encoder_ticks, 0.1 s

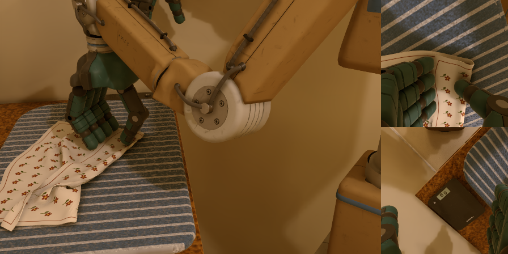R joints 68 -7 48 7 -111 -65, 646 4 266, 0 0 -100, 0 100 0, 156, tips 0 -96 181, 43 93 184, 14 93 184, -14 93 184, -43 93 184. L joints 23 16 93 18 -115 26, 510 294 110, 0 0 -100, -95 -30 0, 32, tips 0 30 180, 43 -27 184, 14 -27 184, -14 -27 184, -43 -27 184. Torso joints 739. Camera -94 785 515, 56 -69 -46, -78 -62 -1
2817,1968,2598,2131,787,1310,156,0,-96,181,43,93,184,14,93,184,-14,93,184,-43,93,184,2311,2229,3106,2249,741,2340,32,0,30,180,43,-27,184,14,-27,184,-14,-27,184,-43,-27,184,739

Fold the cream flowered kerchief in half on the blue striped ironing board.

2817,1968,2598,2131,787,1310,156,0,-96,181,43,93,184,14,93,184,-14,93,184,-43,93,184,2303,2228,3116,2248,746,2340,21,0,25,180,43,-22,184,14,-22,184,-14,-22,184,-43,-22,184,739
